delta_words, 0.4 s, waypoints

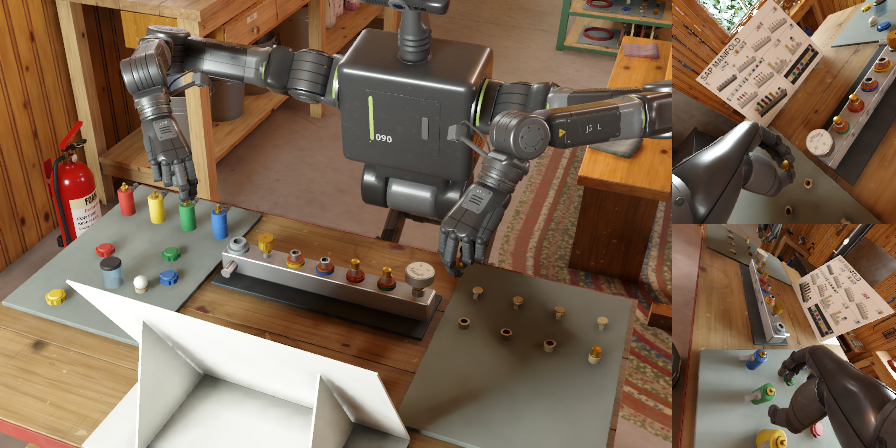R -291 797 1315, 1 100 0, 46 -1 -89, 43, tips 15 18 124, 24 75 125, 6 75 125, -10 40 66, -22 39 59. L 193 766 1032, 1 100 0, 70 0 71, 5, tips 15 -35 124, 24 -55 125, 6 -56 125, -10 -43 56, -22 -42 51. Base. Camera 896, 0 56 83, 100 0 0

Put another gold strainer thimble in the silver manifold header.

R down 1t500499500i500500500m500500500l500500500 L left 102 up 3 away 42 tipaway 0 close 5t501480493i498509496m500511495r500500501l500500500 B500500500
